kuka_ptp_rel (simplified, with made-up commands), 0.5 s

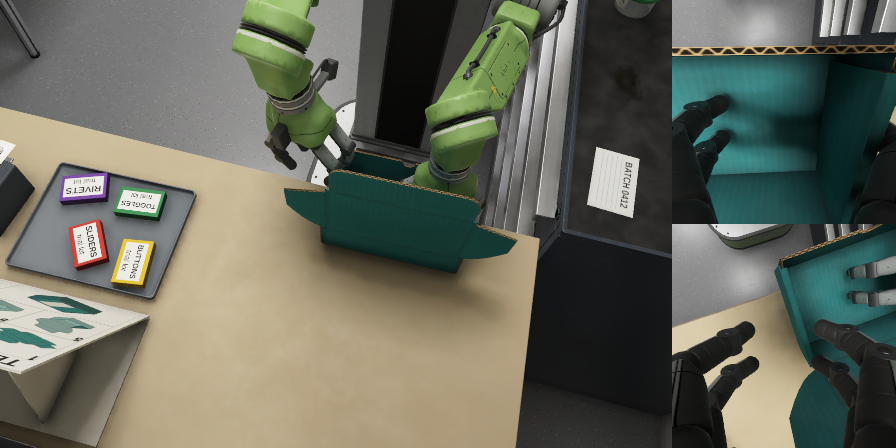R joints -10 -7 83 35 72 -150 1, 505 -76 130, -6 16 -98, 26 95 14, 51, tips 18 -33 147, 18 34 147, -18 34 147, -18 -33 146. L joints -12 -17 72 47 43 -128 -33, 490 124 20, 1 5 -100, 0 100 5, 97, tips 18 56 147, 18 -56 146, -18 -61 147, -18 59 146. Torso joints 703. Base. Camera 965 71 841, -45 -11 -88, -27 96 2

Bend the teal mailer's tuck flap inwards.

R: PTP_REL {A1 7.64, A2 -0.73, A3 6.93, A4 -6.44, A5 12.57, A6 -1.07, A7 15.53}
R: GRIP(49.9)
L: PTP_REL {A1 -0.02, A2 -0.06, A3 -0.11, A4 0.09, A5 -0.12, A6 0.17, A7 -0.08}
L: GRIP(93.0)
L: SET_thumb({thumb_x 0.0, thumb_y -1.0, thumb_z 0.0})
L: SET_index({index_x 0.0, index_y -0.8, index_z -1.0})
L: SET_middle({middle_x 0.0, middle_y -0.8, middle_z -1.0})
L: SET_ring({ring_x 0.0, ring_y 1.9, ring_z -1.0})
SET_torso({t1 1.1})
